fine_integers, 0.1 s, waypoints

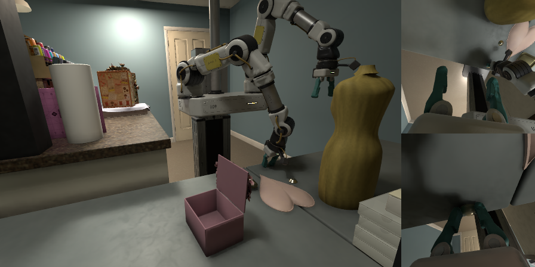R 300 80 758, -39 0 -92, 0 -100 0, 23. L 380 252 1045, 0 0 -100, 0 -100 0, 72. Camera 913 -434 1107, -91 31 -26, 34 94 -4
30004,7986,75799,30795,-31,-6214,2327,38032,25156,104462,31415,-6,-30,7200

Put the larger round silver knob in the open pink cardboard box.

28482,7969,75706,30638,-28,-7061,2316,38046,25163,104455,31425,-5,-15,7200
